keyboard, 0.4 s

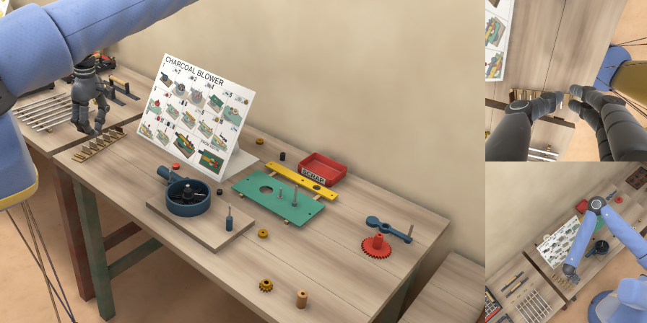R -434 761 1289, 1 100 -1, -47 0 -88, 8, tips 0 -16 177, 15 15 178, -15 15 178. Base. Camera 889, 2 56 83, 100 -4 0

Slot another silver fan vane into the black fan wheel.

> a44 f37 w32 e2
